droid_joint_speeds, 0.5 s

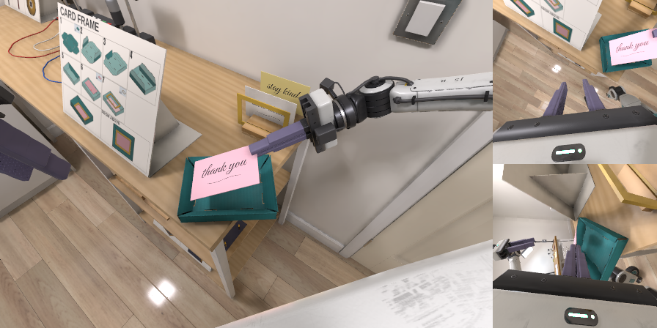R joints 96 61 -124 98 -5 46 -15, 452 -128 106, 5 93 -37, -9 -37 -93, 1. L joints 107 56 -81 125 -80 96 -123, 396 200 227, 24 -6 -97, -23 -97 0, 40. Torso joints 366. Base. Head -16 52. Camera 142 -20 478, 59 -16 -79, -27 -96 0

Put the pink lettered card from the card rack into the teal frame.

[-0.10, -0.03, 0.03, -0.05, 0.02, -0.01, -0.09, 1.00, 0.00, 0.00, 0.00, 0.00, 0.00, 0.00, 0.00, 0.69, 0.000, 0.000, 0.000, 0.000, 0.00, 0.00]
